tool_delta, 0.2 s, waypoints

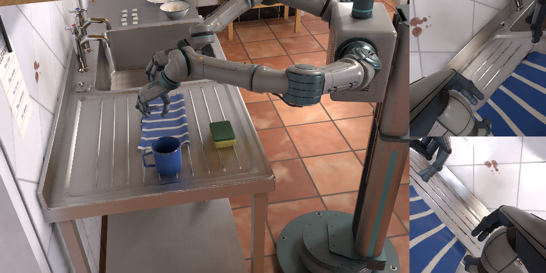R -202 751 1361, -38 92 -6, -87 -38 -31, 34, tips 15 21 122, 24 69 123, 6 69 123, -9 32 78, -19 32 70. L -196 750 1168, -3 100 6, 99 4 -16, 34, tips 15 -21 122, 24 -69 123, 6 -69 123, -8 -32 78, -18 -32 70. Camera 1720, -3 59 81, 100 5 0

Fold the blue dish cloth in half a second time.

R502493497488500485497t500503499i500497500m500497499r500500499l500500500 L522491500497501518496t501496498i499505499m500504499r500500500l501500500
